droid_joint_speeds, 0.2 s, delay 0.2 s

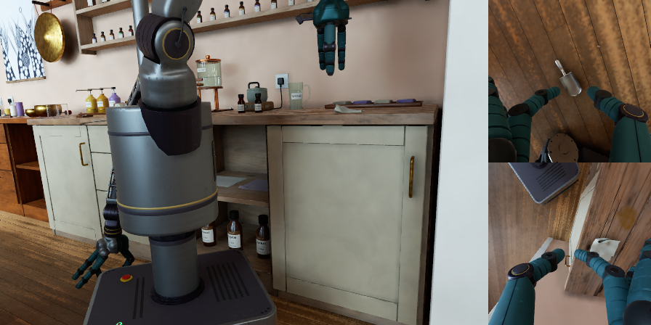R joints -23 25 -3 99 -19 64 -29, 616 -51 1074, -1 0 -100, 52 86 0, 21, tips 0 -26 232, 37 163 208, 0 23 235, -37 156 213. L joints 111 100 -13 75 154 27 -54, -310 494 131, -15 12 -98, 92 39 -9, 64, tips 0 58 232, 37 -164 207, 0 -35 234, -37 -163 208. Torso joints 13. Camera -14 -1203 992, 24 95 -20, 97 -25 -5

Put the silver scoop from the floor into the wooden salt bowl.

[0.00, 0.00, 0.00, 0.00, 0.00, 0.01, 0.00, 0.89, 0.000, 0.000, 0.000, 0.000, 0.000, 0.000, 0.000, 0.000, 0.000, 0.000, 0.000, 0.000, 0.03, 0.03, -0.01, -0.06, 0.05, -0.01, 0.49, 0.79, 0.000, -0.035, 0.000, 0.000, 0.000, 0.000, 0.000, 0.000, 0.000, 0.000, 0.000, 0.000, -0.003]
